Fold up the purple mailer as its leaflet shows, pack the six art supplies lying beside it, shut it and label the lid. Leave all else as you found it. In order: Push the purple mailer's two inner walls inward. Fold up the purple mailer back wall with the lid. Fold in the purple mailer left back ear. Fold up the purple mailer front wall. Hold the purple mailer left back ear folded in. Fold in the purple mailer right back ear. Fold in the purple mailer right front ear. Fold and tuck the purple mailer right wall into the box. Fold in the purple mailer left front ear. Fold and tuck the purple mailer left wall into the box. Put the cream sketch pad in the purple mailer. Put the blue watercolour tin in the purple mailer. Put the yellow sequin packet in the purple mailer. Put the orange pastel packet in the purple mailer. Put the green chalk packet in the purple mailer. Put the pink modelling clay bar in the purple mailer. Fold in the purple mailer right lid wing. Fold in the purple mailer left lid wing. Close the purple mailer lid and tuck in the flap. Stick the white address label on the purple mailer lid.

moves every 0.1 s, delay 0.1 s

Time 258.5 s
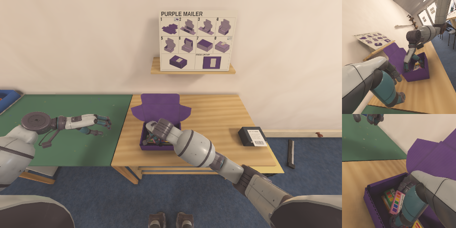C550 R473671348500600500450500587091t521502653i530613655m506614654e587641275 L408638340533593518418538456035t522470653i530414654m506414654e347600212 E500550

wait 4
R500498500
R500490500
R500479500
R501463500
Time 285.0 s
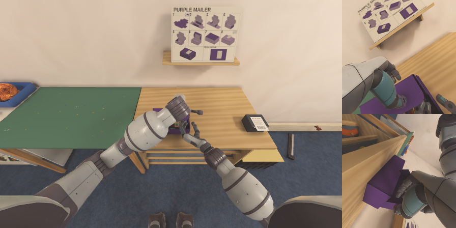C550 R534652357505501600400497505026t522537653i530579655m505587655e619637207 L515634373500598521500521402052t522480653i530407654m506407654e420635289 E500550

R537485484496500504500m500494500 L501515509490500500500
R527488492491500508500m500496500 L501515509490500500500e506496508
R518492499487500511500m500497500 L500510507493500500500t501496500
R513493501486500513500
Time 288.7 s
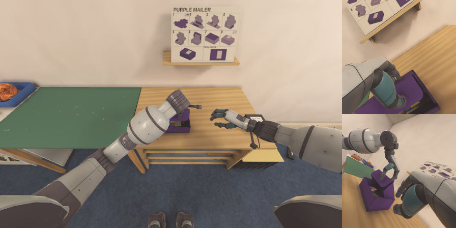C550 R568639356451577541441436549022t522536653i530579655m506579655e671561244 L515638376501600508500508400052t521479653i530407655m506406654e423634292 E500550

L499509494507500500500
L499512490510500500500
L499514490512500501500
L499515490512500501500m500503499
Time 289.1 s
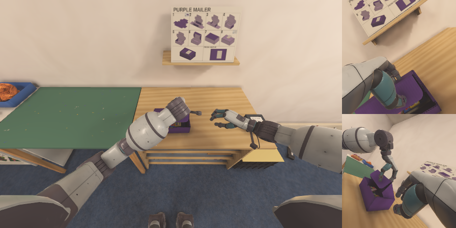C550 R568639356451577541441436549022t522536653i530579655m506579655e671561244 L515641373501598518500518402052t521479653i530407655m506406655e420636288 E500550

L499517491512500501500
L500516492512500500500
L500517492512500500500
L500517493512500500500
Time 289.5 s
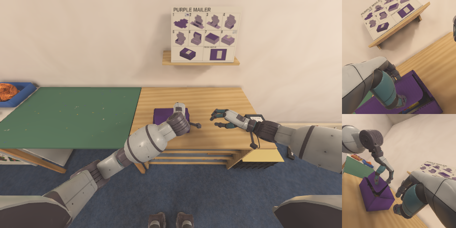C550 R568639356451577541441436549022t522536653i530579655m506579655e671561244 L515646371500594535500535406051t521478653i530407655m506406654e415639280 E500550

L500517494512500501500e489505482
L500513496510500501500e491503488
L500508499
hold
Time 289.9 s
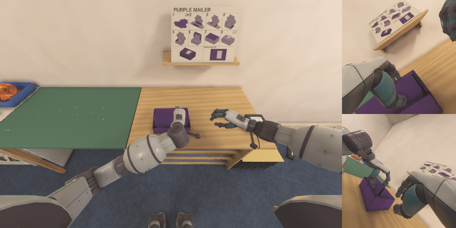C550 R568639356451577541441436549022t522536653i530579655m506579655e671561244 L515651369499588548500548412051t521478653i530407655m506407654e412641272 E500550

hold
hold
L499501499494500499500t499496500m500501500
L498501498489499499500t500499500i500501500
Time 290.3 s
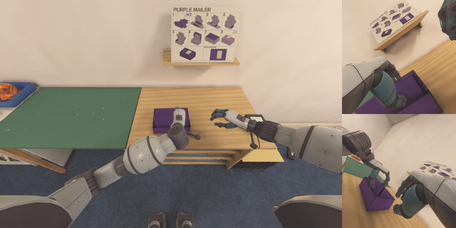C550 R568639356451577541441436549022t522536653i530579655m506579655e671561244 L515651369499588548500548412051t521478653i530407655m506407654e412641272 E500550

L498499498486498499500t500501500i500499500m500501500
L498500497486498500500m500501500
L499502496485499500500m500501500
L500505494485499500500t500501500i500499500m500501500e509498510
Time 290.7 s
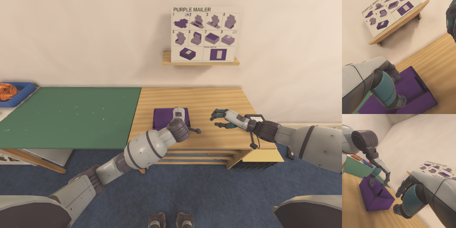C550 R568639356451577541441436549022t522536653i530579655m506579655e671561243 L514651367499595531502531405053t521479653i530406655m506404654e414641275 E500550

L500505494484500499500t500503500i500497500m500499499
L500505495485500500500t500507500i500493500m500495499
L500505497488500500500t500508500i500492500m500493499
L500507498492499500500i500493500m499493500
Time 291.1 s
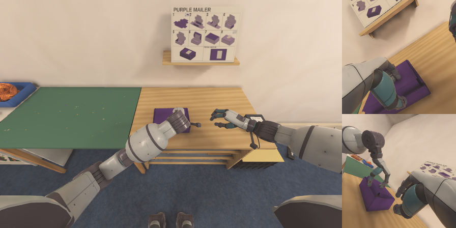C550 R568639356451577541441436549022t522536653i530579655m506579655e671561244 L514653364500599512502512401062t521483653i530401655m506400654e418640278 E500550

L500507499494500500500i500495500m500497501
L500508498494500500500t501501500i500496500m500500501
L500507498495500500500
L500507498495500500500i501500500m500503500
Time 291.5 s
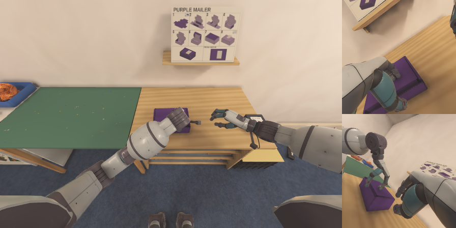C550 R568639356451577541441436549022t522536653i530579655m506579655e671561244 L514656363500600503503503400072t521487653i530395655m506394654e420641279 E500550

L500505499i500502500
Lm500503500
Lm500503500
Li500502500
hold
Li500503500
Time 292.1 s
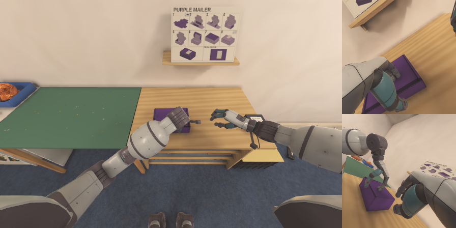C550 R568639356451577541441436549022t522536653i530579655m506579655e671561244 L514657362500600501503501400071t521487653i530395655m506397654e421641279 E500550

hold
R511500498501503501500 L499490500
R529500494502508502500 L497469500i500503500e502493514
R546501489503512502500 L493456503499503500500t500497500i500503500m500503500e497488519
R553501488503514502500 L489465504499509500500t500495500i500505500m500505500e486486516
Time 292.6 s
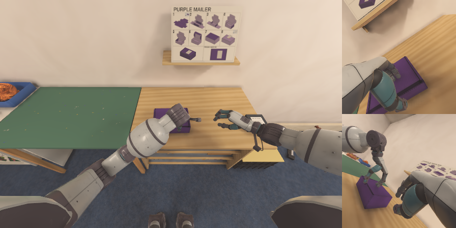C550 R575639354453575546445434552022t522536653i530579655m506579655e672559240 L514649362500600500502500400069t521487653i530398655m506398654e421640281 E500550

R555503488503514501500 L484482507499515500500t500495500i500505500m500505500
R555503490504514501500 L481493510500519500500t500495500i500505500m500505500
R554502491504514502500 L479497513500521500500t500496500i500505500m500505500
R554502490504514502500 L478500513499521500500t500496500i500505500m500505500
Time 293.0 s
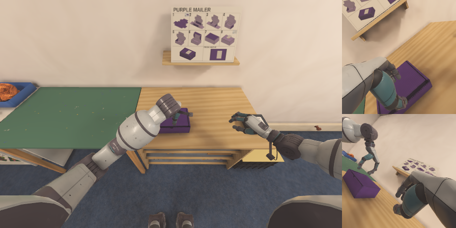C550 R597639351461572558457430558022t522536653i530579655m506579655e674547232 L508642365500600500481500402057t522482653i530404655m506404654e413634286 E500550

R554502489503515502500 L477500512499521499500t500496500i500505500m500505500
R555502489503515501500 L478499511500521499500t500496500i500505500m500505500
R554502489503514501500 L477499512500521499500t500496500i500505500m500505500
R554501490504514501500 L477499512500520499500t500496500i500505500m500505500
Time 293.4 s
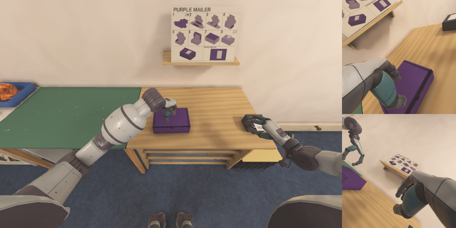C550 R620639347471568567471427562022t522536653i530579655m506579655e674537230 L499642370499600500454499411046t522477653i530410655m506411654e399628286 E500550

R554502490504514502500e500491495 L477500513500520499500t499496500i500505500m500505500
R554502491504515502500e500494495 L478500513500521499500t499496500i500505500m500505500
R553501491504515502500e499496496 L478499513500521499500t500496500i500505500m500505500
R552503489503515502500e499496497 L478501512499521500500t500496500i500505500m500505500
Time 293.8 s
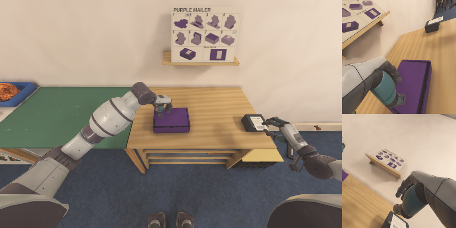C550 R642639345483564575485423562022t522536653i530579655m506579655e674533229 L490642376499600500430499428036t521473653i530416655m506417654e388620288 E500550

R543502491503512501500e500498498 L478501512499521500500t500496500i500505500m500505500
R524500495 L478499513499521500500t500496500i500505500m500505500
L477499512500520499500t500495500i500505500m500505500
R499501500500501500500 L477501511500520499500t500495500i500505500m500505500
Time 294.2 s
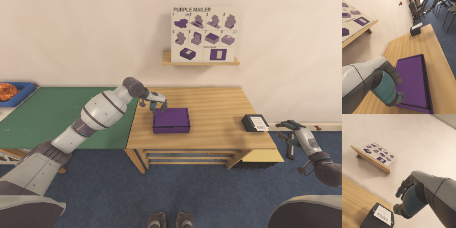C550 R656639341492561579494421561022t522536653i530579655m506579655e674531227 L480642380499600500411499455024t521467653i530423655m506424654e381611291 E500550

L478501511499520500500t500495500i500505500m500505500
L479499512499521500500t500495500i500505500m500505500
L479499512499521500500t500495500i500505500m500505500
L478501512500521500500t500495500i500506500m500505500
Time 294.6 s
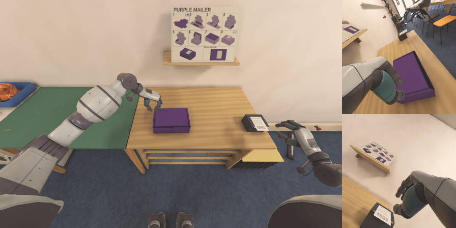C550 R656639341493561579495421561022t522536653i530579655m506579655e674532227 L472642384499600500402499478013t522462653i530428655m506429655e380607294 E500550

L482500510500517501500t500495500i500506500m500505500
L490500505t500495500i500505500m500504500
Lt500495500m500503500
L500500500499500500500t500495500
